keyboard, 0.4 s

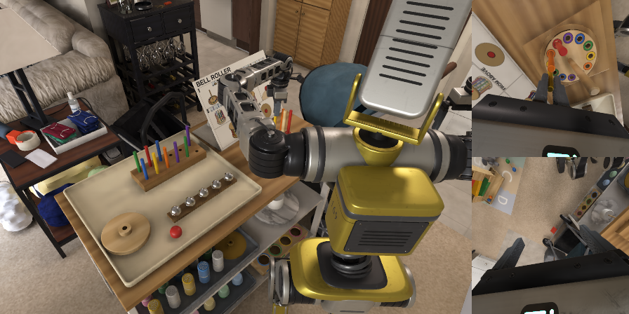R 664 564 760, 0 100 0, -100 0 3, 110. L 164 703 1048, 0 100 0, 4 0 -100, 11. Base. Camera 858, 0 67 74, 100 0 0

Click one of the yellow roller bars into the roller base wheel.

L> f7 x11
